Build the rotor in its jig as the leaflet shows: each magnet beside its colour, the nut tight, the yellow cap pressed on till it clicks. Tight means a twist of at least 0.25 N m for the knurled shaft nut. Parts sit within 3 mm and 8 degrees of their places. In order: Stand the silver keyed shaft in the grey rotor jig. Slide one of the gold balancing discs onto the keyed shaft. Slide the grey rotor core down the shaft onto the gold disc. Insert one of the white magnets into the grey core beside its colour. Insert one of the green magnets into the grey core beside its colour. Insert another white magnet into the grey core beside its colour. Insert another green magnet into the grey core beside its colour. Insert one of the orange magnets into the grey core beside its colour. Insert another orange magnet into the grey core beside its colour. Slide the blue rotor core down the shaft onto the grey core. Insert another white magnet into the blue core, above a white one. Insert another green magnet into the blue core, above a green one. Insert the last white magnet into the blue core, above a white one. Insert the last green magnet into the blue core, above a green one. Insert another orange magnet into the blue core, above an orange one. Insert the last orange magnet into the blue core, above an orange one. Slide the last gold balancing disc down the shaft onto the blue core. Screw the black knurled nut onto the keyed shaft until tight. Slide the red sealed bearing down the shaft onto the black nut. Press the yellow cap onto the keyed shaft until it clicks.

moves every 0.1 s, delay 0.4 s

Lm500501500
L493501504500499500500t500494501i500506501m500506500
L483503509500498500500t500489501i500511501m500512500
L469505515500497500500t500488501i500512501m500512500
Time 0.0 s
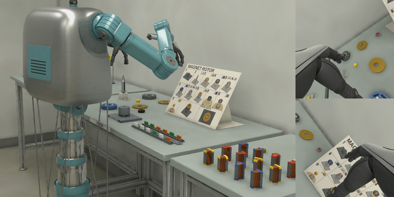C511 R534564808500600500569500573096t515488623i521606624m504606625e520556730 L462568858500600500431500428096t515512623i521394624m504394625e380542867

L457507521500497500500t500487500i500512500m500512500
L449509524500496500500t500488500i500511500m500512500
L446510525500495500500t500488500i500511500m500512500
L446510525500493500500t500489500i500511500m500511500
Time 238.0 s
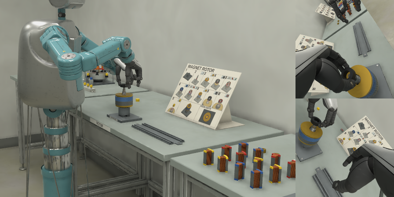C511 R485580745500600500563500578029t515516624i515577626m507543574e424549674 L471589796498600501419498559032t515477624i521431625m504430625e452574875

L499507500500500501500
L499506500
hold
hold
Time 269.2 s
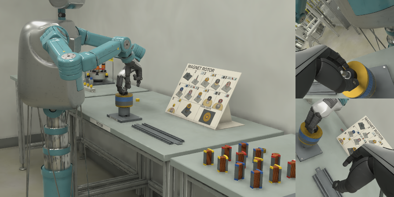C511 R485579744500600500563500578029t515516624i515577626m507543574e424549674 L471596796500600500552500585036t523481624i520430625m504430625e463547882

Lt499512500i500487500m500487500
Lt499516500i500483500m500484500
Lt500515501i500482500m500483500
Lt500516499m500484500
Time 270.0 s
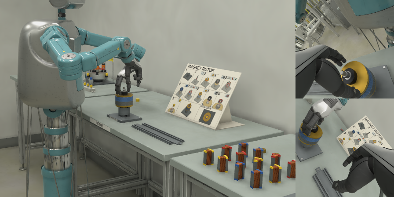C511 R485580744500600500563500578029t515516624i515577626m507543574e424549674 L471596796499600500553500585089t515505625i521399626m504401626e463547882

hold
hold
hold
hold
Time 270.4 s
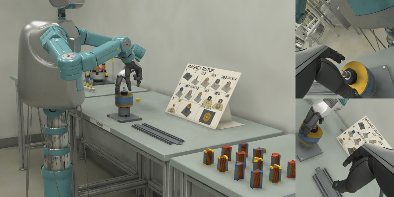C511 R485580744500600500563500578029t515516624i515577626m507543574e424549674 L471596796499600500553500585096t515512623i521395624m504394625e463547882

L500503500
L501508500
L501513501501500500500
L501517501
L500515500
L499509500
hold
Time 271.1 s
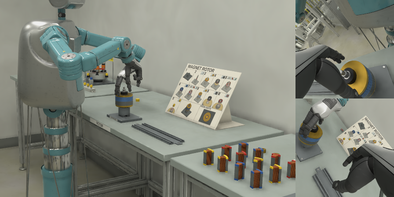C511 R485580744500600500563500578029t515516624i515577626m507543574e424549674 L471597796499600500553500585096t515512623i521394624m504394625e463547882

L500500500
hold
hold
Lt500494502i500505502m500502500
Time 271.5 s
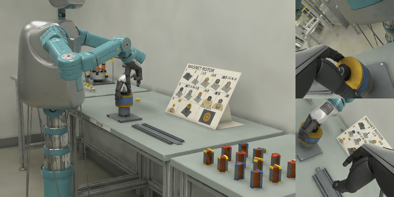C511 R485580744500600500563500578029t515516624i515577626m507543574e424549674 L471603797499600501553500585096t515512623i521394624m504394625e463550881

Lt500491501i500508501m500505500
Lt500492501
Lt500499500i500505500m500505500
Li500499500m500505500
Lm500505500
Lm500505500
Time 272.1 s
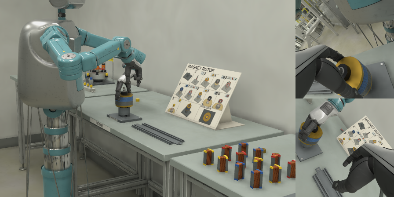C511 R485580745500600500563500578029t515516624i515577626m507543574e424549674 L471603797500600501553500585094t515507624i521400626m504397625e463550881

Lm500505500
Lt500496501i500502500m500501500
Lt500490502i500505501m500501500
Lt500485502i500508501m500503500
Lt500484502i500508501m500505500
Li500509501m500506500
L500500499500498500500
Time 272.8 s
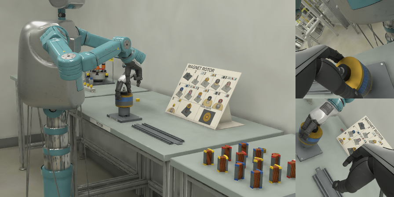C511 R485580744500600500563500578029t515516624i515577626m507543574e424549674 L471603796499600501553500585090t515507624i521402626m504403625e463550881

L500500499500497500500
L500500499500495500500
L500500499500494499500
hold
L500499500500498500500
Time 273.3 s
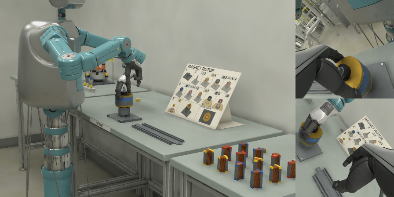C511 R485580745500600500563500578029t515516624i515577626m507543574e424549674 L471603797499600501551500586087t515505624i522403626m504403625e462550882

hold
Lt503486502i498507501
hold
L500500499t502492502i499504501m500503500
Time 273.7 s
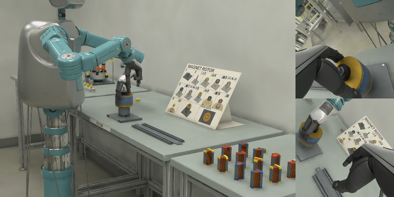C511 R485580745500600500563500578029t515516624i515577626m507543574e424549674 L471603797500600501546500589087t514505624i522404626m504403625e462550883

Lt500499500i500501500m500501500
L500501500t499501500i501499500m500499500
Lt499501500m500498500
Lt499501500i500498500m500497500
L500500500t500501500i500497500m500497500
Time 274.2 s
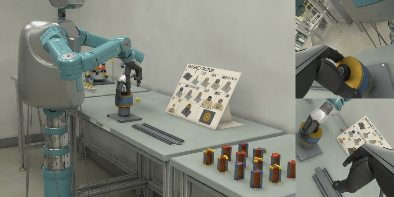C511 R485579745500600500563500578029t515516624i515577626m507543574e424549674 L471603796500600501546500589089t515507624i522403626m504403625e462550883

L500496500t500504499i499494499m500492500
L500488500t501504499i499494499
L500480500
L500473500t501501500e504483502
L500470500
L500473500
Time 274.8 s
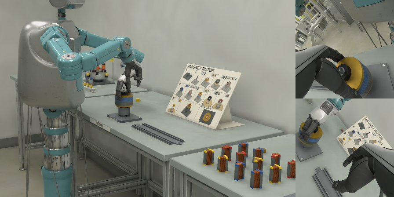C511 R485580744500600500563500578029t515516624i515577626m507543574e424549674 L471602796500600501546500589096t514511623i522397625m504396625e462550883

L500480500
L500490500
hold
hold
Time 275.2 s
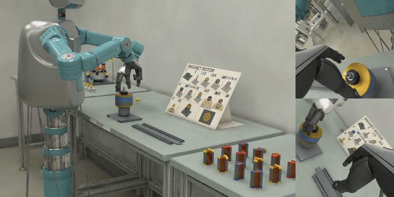C511 R485579744500600500563500578029t515516624i515577626m507543574e424549674 L471591796500600501546500589096t515513623i521394624m504394625e464544884

L509496506500495500500t500497501i500501500m500502500
L519493514500488500500t500491502i500507501m500507500
L529494527500480500500t500487501i500512501m500512500
L534498538500475500500t500488500i500514500m500512500
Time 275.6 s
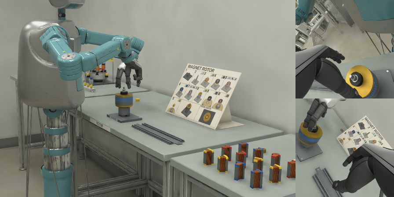C511 R485580744500600500563500578029t515516624i515577626m507543574e424549674 L471587796500600501546499589096t515513623i521394624m504394625e464542884

L536504546500471500500t500490500i500512500m500512500e480495540
L535510550500469500500t500489500i500512500m500512500e477497540
L535516550500467499500t500494500i500506500m500511500e476500536
L535520549500465499500t500495500i500505500m500505500
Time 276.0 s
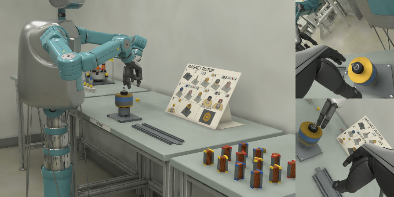C511 R485580744500600500563500578029t515516624i515577626m507543574e424549674 L482585807499600501521499598080t516500625i521407625m504405625e460540894

L536521547500465499500t500496500m500504500
L538523545500465500500t499500500i500501500m500501500
L541525541500464500500t500496500i500503500m500502500
L543525538501464499500t500499500i500501500
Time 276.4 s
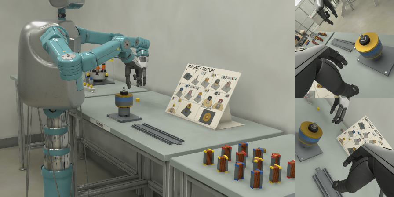C511 R485580745500600500563500578029t515516624i515577626m507543574e424549674 L495590825499600500480500598060t516491624i521417625m504417625e453540906

L545525535501465499500t500497500i500502500
L548526533500466499500t500499500i500499500e510509486
L550527530500467499500
L550526527501468499500i500499500
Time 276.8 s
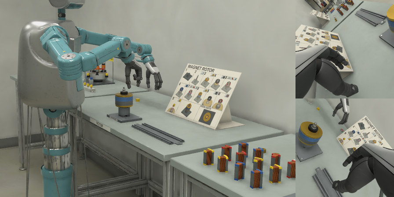C511 R485579745500600500563500578029t515516624i515577626m507543574e424549674 L512600843499600499434500575055t515489625i521419625m504419625e447542913

L549526523501471499500
L547525520501474499500
L537521514501480499500
L525516508501487499500
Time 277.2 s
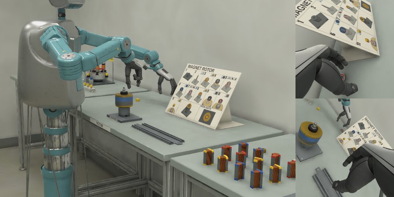C511 R485579745500600500563500578029t515516624i515577626m507543574e424549674 L532610857499600499406500535053t515487625i521419625m504419625e450546907

L513509503501494499500
L505503500
L501500499
hold
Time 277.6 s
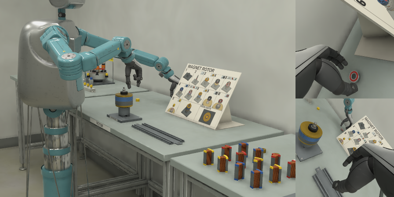C511 R485580744500600500563500578029t515516624i515577626m507543574e424549674 L549620864500600499400500502053t515487625i521419625m504419625e458552891

L500500499500500500500
L499505498t500495500i500505500m500505500
L497513497
L497518497i500505500m500505500
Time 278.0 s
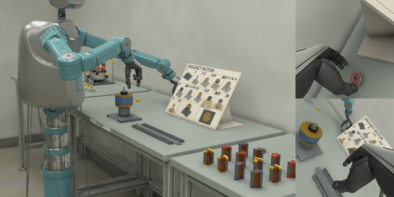C511 R485579745500600500563500578029t515516624i515577626m507543574e424549674 L551621865500600500400500499053t515487625i521419625m504419625e460553886

L498517498t500496500i500505500m500505500
L499512499t500496500i500505500m500505500
L500506500t500496500i500505500m500505500
Lt500496500i500505500m500505500
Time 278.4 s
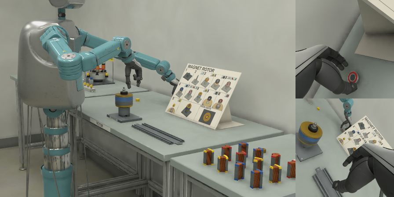C511 R485580744500600500563500578029t515516624i515577626m507543574e424549674 L550625864500600500400500499045t515483625i521423625m504424625e460554885

L500500500t500495500i500505500m500505500
Lt500495500i500505500m500505500
Lt499500500i500505500m500501500
Lt500497499i500502499m500501499
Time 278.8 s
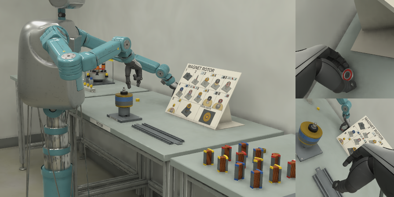C511 R485580744500600500563500578029t515516624i515577626m507543574e424549674 L550629864500600500400500499034t515479625i521430625m504430625e460557882

Lt500491498i500504499m500503499
Lt501485496i499506498m500504498
Lt501489498i499504499m500503499
L500497500t501491498i499505499
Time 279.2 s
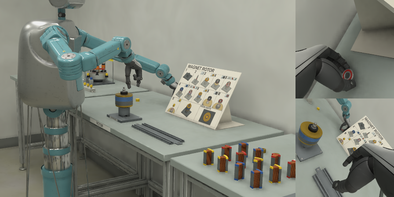C511 R485579744500600500563500578029t515516624i515577626m507543574e424549674 L550629864500600500400500499031t515478625i521433626m504432626e460557883

L500491500m500504499
L492486494e498490519
L477483485
L463481477500502501500
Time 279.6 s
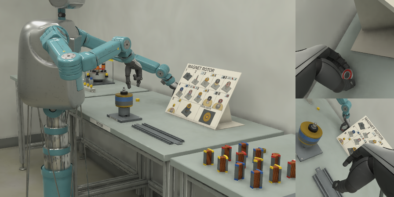C511 R485580744500600500563500578029t515516624i515577626m507543574e424549674 L550629864500600500400500499029t516476624i521433625m504432625e460557883

L454477470500503501500t500489498i500507498
L450476466500504500500t500488498i500508498m500505499
L450475464500506500500t500487497
L451475463500507501500m501505498e494492512
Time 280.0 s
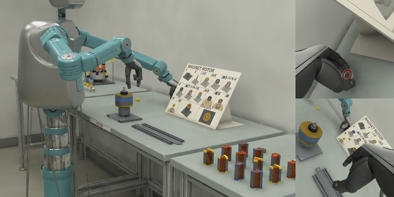C511 R485580744500600500563500578029t515516624i515577626m507543574e424549674 L544623860500600500400500499029t516476624i521433625m504432625e458553890

L453473462500507501500e499490506
L454473461500507501500
L454473460500507501500
L455472459500507501500
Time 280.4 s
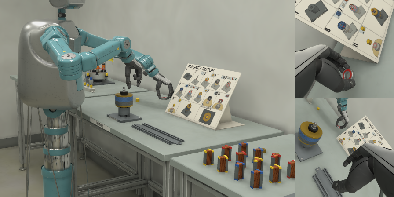C511 R485579744500600500563500578029t515516624i515577626m507543574e424549674 L523613846501600500400501506028t515476624i521433625m504432626e452551902

L456472458500507501500
L457472457500507501500e517492477
L458473456500506501500e520491470
L458476455500504501500e521493462
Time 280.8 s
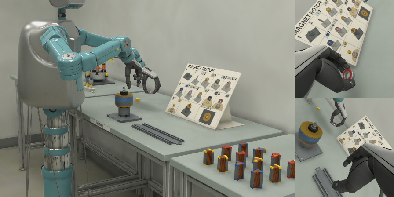C511 R485580745500600500563500578029t515516624i515577626m507543574e424549674 L504602830501600500401501516028t515476624i521433625m504432625e453548903

L458479455500503501500
L463485460
L472493469500499501500
L483499481
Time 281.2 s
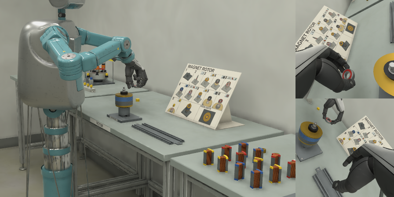C511 R485580745500600500563500578029t515516624i515577626m507543574e424549674 L486590812501600500403501524028t515476624i521433625m504432625e459545895

L493500492500499500500
hold
L500500500
hold
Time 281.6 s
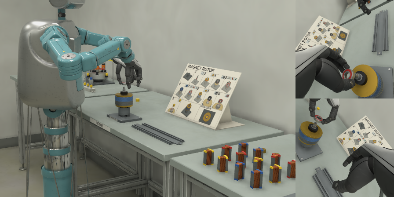C511 R485580744500600500563500578029t515516624i515577626m507543574e424549674 L472585797500600500403500525028t515476624i521433625m504432625e465545876

L500501500
L501505499
L502509498499500499500
L501510498
L501509499
L500509500t502488497
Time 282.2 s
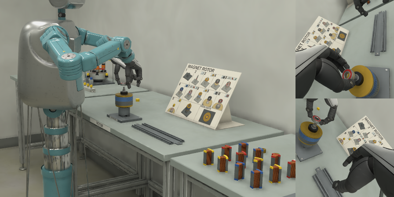C511 R485580744500600500563500578029t515516624i515577626m507543574e424549674 L471585796500600500403500524028t515476624i521433625m504432625e466546873

L500508500
L500508500
L500508500
hold
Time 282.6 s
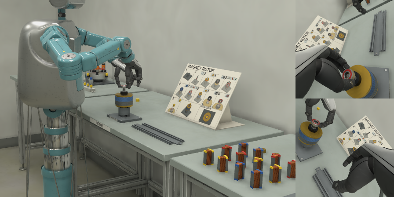C511 R485580744500600500563500578029t515516624i515577626m507543574e424549674 L471589796501600499403501524028t515476624i521433625m504432625e465548873

Lt500492499i500505499m500504499
hold
hold
L500501500t500495499i500503499m500502499
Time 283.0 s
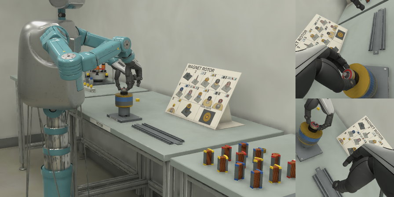C511 R485580744500600500563500578029t515516624i515577626m507543574e424549674 L471593796501600499403501524028t516476624i521433625m504432625e464550874

Lt500500499i499500500m501500500
Lt500501500i500499500m500499500
Lt500501500i500498500m500498500
Lt500502500i500498500m500498500
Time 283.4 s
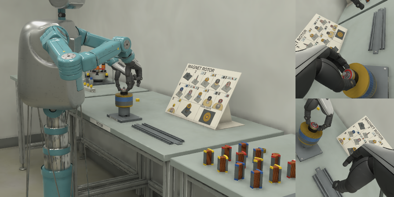C511 R485580744500600500563500578029t515516624i515577626m507543574e424549674 L471593796501600499403501524029t516476625i522433625m504432625e464550874

L500499501t500502500i500497500m500497500
L501496507500502500500t500508500i500491500m500492500e500493509
L504494516500504500500t500508500i500489500m500490500
L508502533500507500500
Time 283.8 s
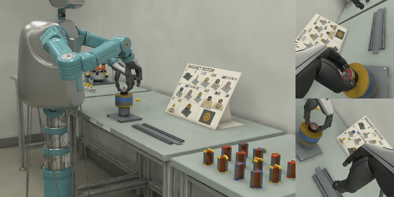C511 R485580744500600500563500578029t515516624i515577626m507543574e424549674 L471593796501600499403501524032t516478624i521431625m504430625e464550874

L511511548500510500500
L511518557500510500500
L511519559500509501500e461492567
L510520559500508501500e456489560
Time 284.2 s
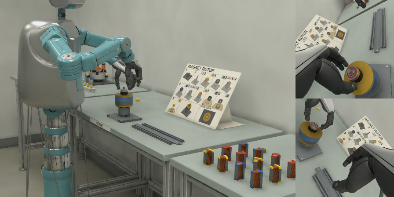C511 R485580744500600500563500578029t515516624i515577626m507543574e424549674 L472592800501600499404501528049t516485624i521422625m505422625e464548878

L510518559500507500500e453488552
L509518560500505500500t499500500e452489543
L509518560500504500500e453488536
L509517560500503500500e457487528
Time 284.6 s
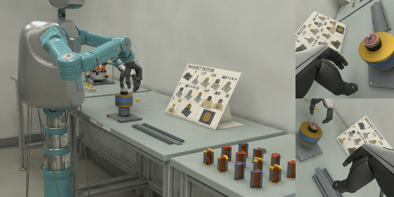C511 R485580745500600500563500578029t515516624i515577626m507543574e424549674 L477599824501600499409501541053t516487624i521419625m505419625e452546905

L509517560501502500500
L508516560
L507515561
L507514561
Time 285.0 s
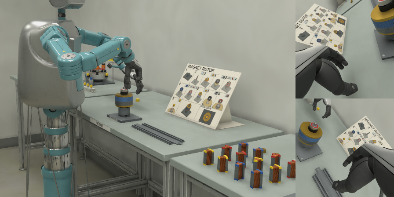C511 R485580745500600500563500578029t515516624i515577626m507543574e424549674 L482608852501600499413501549053t515487624i521419625m505419625e428540927

L507513561
L507514560
L507513557501499500500
L505512546
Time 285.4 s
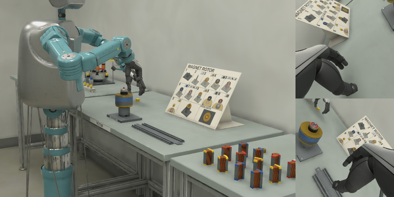C511 R485579745500600500563500578029t515516624i515577626m507543574e424549674 L485613875500600500413501549053t515487624i521419625m505419625e417537932

L503510532
L502505516500500500500
hold
L500500500
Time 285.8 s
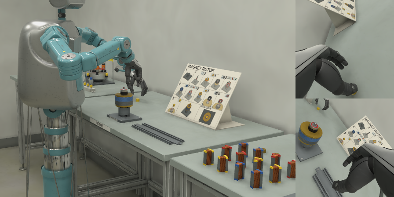C511 R485579745500600500563500578029t515516624i515577626m507543574e424549674 L488619899500600500412500548053t515487624i521419625m505419625e410535935

hold
hold
L497509498t500495500i500505500m500505500
L495518496500500501500
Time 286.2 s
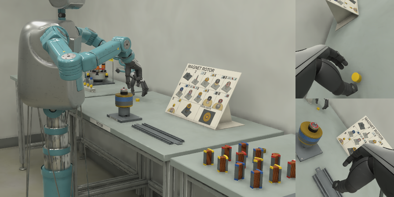C511 R485580744500600500563500578029t515516624i515577626m507543574e424549674 L489621905500600500412501548053t515487624i521419625m505419625e409535935

L496520497t500495500i500505500m500505500
L499516499t500496500i500505500m500505500
L500509500t500496500i500505500m499505500
Lt500496500i500505500m499505500
Lt500496500i500505500m500505500
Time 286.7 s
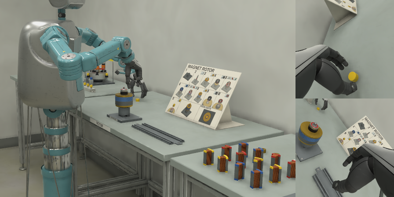C511 R485579744500600500563500578029t515516624i515577626m507543574e424550674 L487625904500600500412500548046t515484624i521423625m505423625e410537934

L500500500t500496500i500505500m500505500
Lt500496500i500505500m500505500
Lt500496500i500505500m500505500
Lt500495500i500505500m500505500
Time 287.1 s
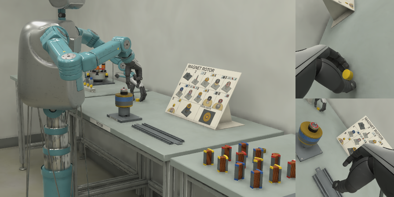C511 R485580745500600500563500578029t515516624i515577626m507543574e424550674 L487629904499600500412500548036t515479624i521429625m504429625e412538934

Lt500495500i500505500m500505500
Lt500495500i500506500m500505500
Lt500499500i500502500m500501500
Lt501489497i499507497m500503498
